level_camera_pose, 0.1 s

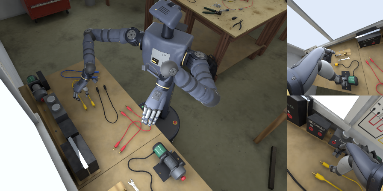R -358 1125 842, 7 99 -10, -81 0 -59, 35, tips 15 22 124, 24 73 125, 7 72 125, -10 40 66, -22 39 60. L 69 787 516, 0 100 0, 49 0 87, 96, tips 15 12 123, 21 -106 124, 4 -106 125, -13 -107 122, -28 -104 102. Base. Camera 1248, 4 79 61, 100 -5 0
R411781460507599490419500441035t500500500i500500500m500500500r500500500l500500500 L517697379500600500549500587096t500500500i500500500m500500500r500500500l500500500 B500500500

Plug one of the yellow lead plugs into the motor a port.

R410790461507599489417500445036
